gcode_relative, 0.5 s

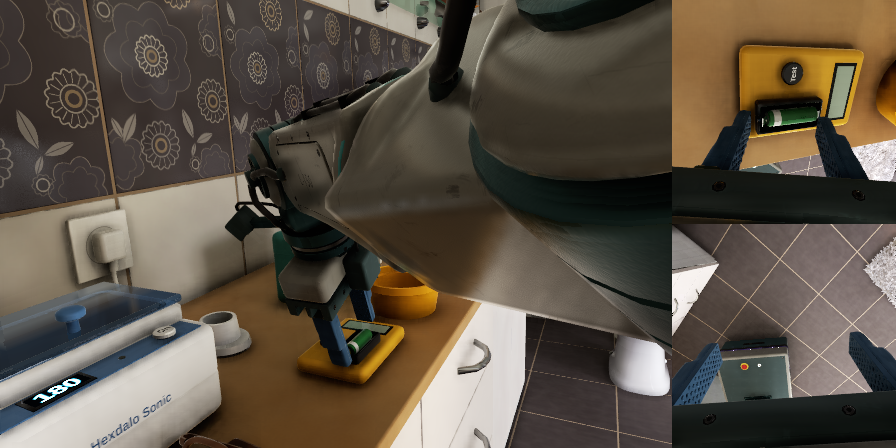R 725 -239 244, 0 0 -100, 0 -100 0, 110. L 503 477 46, 27 -27 -93, 66 -66 38, 55. Camera 40 615 267, 94 -26 -20, -28 -96 -6

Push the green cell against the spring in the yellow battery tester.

T1 G91 G1 X0.0 Y-0.1 Z0.0
T2 G91 G1 X0.4 Y-0.4 Z7.6 A3.6 B3.4 C-0.5 S65.0
